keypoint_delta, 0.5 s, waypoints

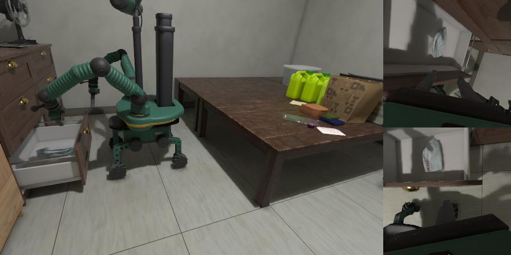R -739 541 1447, -8 98 -20, -55 12 83, 0. L -771 513 1105, -25 75 62, -28 -66 69, 62. Base. Camera 952, 3 42 91, 100 -7 0

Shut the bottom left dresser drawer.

R517561445482503516484500528 L631457456503498502502499503 B500500500
